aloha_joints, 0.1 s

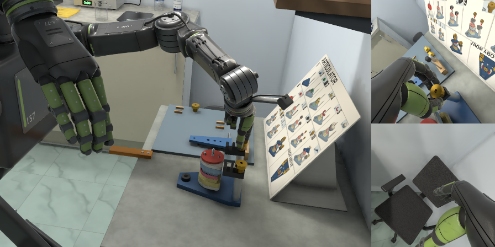R joints 148 61 -95 113 -84 115 -105, 357 -310 379, 0 0 -100, 86 -51 0, 96, tips 15 -12 123, 21 106 124, 4 106 125, -13 107 122, -28 104 102. L joints 104 10 -106 64 83 -110 134, 569 135 124, 0 -1 -100, -9 -100 1, 22, tips 15 -29 124, 24 -67 125, 6 -64 125, -10 -40 64, -21 -40 58. Torso joints 380. Base. Camera 583 -726 645, -16 85 -49, 97 22 7
[1.810, 0.167, -1.858, 1.124, 1.444, -1.919, 2.334, 0.22, 0.015, -0.029, 0.124, 0.024, -0.067, 0.125, 0.006, -0.064, 0.125, -0.010, -0.040, 0.064, -0.021, -0.040, 0.058, 2.582, 1.063, -1.657, 1.974, -1.463, 1.999, -1.836, 1.00, 0.015, -0.012, 0.123, 0.021, 0.106, 0.124, 0.004, 0.106, 0.125, -0.013, 0.107, 0.122, -0.028, 0.104, 0.102, 0.380, 0.000, 0.000, 0.000]

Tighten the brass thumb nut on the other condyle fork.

[1.815, 0.181, -1.860, 1.151, 1.430, -1.902, 2.306, 0.06, 0.016, -0.042, 0.120, 0.023, -0.060, 0.123, 0.006, -0.060, 0.123, -0.010, -0.040, 0.061, -0.020, -0.040, 0.055, 2.582, 1.062, -1.657, 1.974, -1.462, 2.000, -1.835, 1.00, 0.015, -0.012, 0.123, 0.021, 0.106, 0.124, 0.004, 0.106, 0.125, -0.013, 0.107, 0.122, -0.028, 0.104, 0.102, 0.380, 0.000, 0.000, 0.000]
